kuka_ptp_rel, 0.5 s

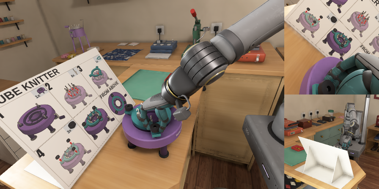R joints -35 6 -10 110 -38 42 70, 484 129 121, 1 0 -100, 94 -35 1, 21, tips 11 22 104, 19 55 106, 3 55 105. Torso joints 539. Base. Camera 419 448 425, 23 -82 -52, -97 -20 -11

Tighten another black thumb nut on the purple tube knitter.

PTP_REL {A1 0.05, A2 -0.03, A3 0.02, A4 0.02, A5 0.01, A6 -0.01, A7 -0.03}
GRIP(35.6)
SET_thumb({thumb_x 0.2, thumb_y -10.7, thumb_z 0.6})
SET_index({index_x 0.4, index_y 9.9, index_z 0.7})
SET_middle({middle_x -0.2, middle_y 8.4, middle_z 0.6})
